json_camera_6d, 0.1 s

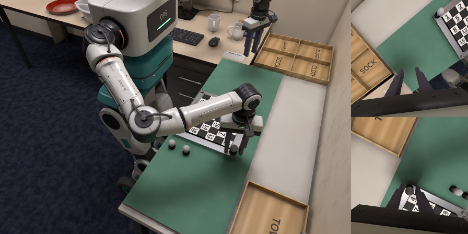R 210 119 906, 1 69 73, -99 -11 12, 41. L 352 -307 1183, 1 69 72, -83 40 -38, 40. Base. Camera 788, -1 -69 -72
{"right": {"position": [0.210, 0.119, 0.906], "rotation": [-0.161, 0.718, -0.677, -0.987, -0.109, 0.119], "gripper": 0.041}, "left": {"position": [0.352, -0.307, 1.183], "rotation": [0.551, 0.599, -0.582, -0.835, 0.401, -0.377], "gripper": 0.040}, "base": [0.000, 0.000, 0.000]}

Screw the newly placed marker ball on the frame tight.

{"right": {"position": [0.210, 0.118, 0.906], "rotation": [0.100, 0.723, -0.683, -0.995, 0.079, -0.062], "gripper": 0.041}, "left": {"position": [0.352, -0.307, 1.183], "rotation": [0.551, 0.599, -0.582, -0.835, 0.401, -0.377], "gripper": 0.040}, "base": [0.000, 0.000, 0.000]}
